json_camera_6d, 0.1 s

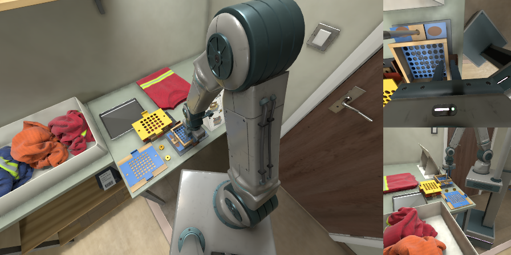R 9 55 725, 0 54 84, 62 66 -42, 16. Base. Head 6 57. Camera 703, 0 -54 -84
{"arm": {"position": [0.009, 0.055, 0.725], "rotation": [0.787, -0.520, 0.332, 0.617, 0.662, -0.425], "gripper": 0.016}, "base": [0.000, 0.000, 0.000], "head": [0.099, 1.000]}

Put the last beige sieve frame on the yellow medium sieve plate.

{"arm": {"position": [0.009, 0.060, 0.734], "rotation": [0.787, -0.520, 0.332, 0.617, 0.663, -0.425], "gripper": 0.016}, "base": [0.000, 0.000, 0.000], "head": [0.098, 1.000]}
